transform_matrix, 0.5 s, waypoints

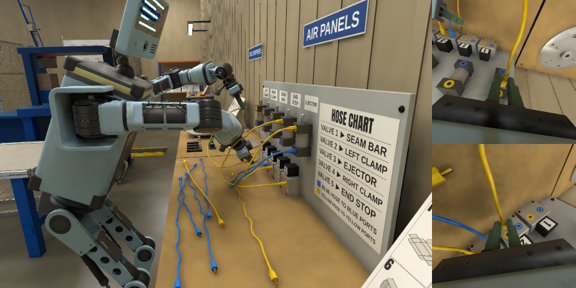R 615 138 62, 54 39 -75, 1 88 47, 14. L 617 343 291, 46 -1 -89, 1 100 0, 14. Base. Camera 331 -1044 466, 10 96 -26, 99 -11 -3
right matrix: -0.841 0.012 0.541 0.615 0.263 0.883 0.389 0.138 -0.473 0.469 -0.745 0.062; gripper: 0.014
left matrix: -0.890 0.013 0.456 0.617 0.011 1.000 -0.008 0.343 -0.456 -0.003 -0.890 0.291; gripper: 0.014
base: 0.000 0.000 0.000

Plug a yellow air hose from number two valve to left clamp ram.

right matrix: -0.840 0.013 0.542 0.621 0.264 0.883 0.388 0.138 -0.474 0.469 -0.745 0.059; gripper: 0.000
left matrix: -0.890 0.012 0.457 0.624 0.010 1.000 -0.008 0.342 -0.457 -0.003 -0.890 0.290; gripper: 0.000
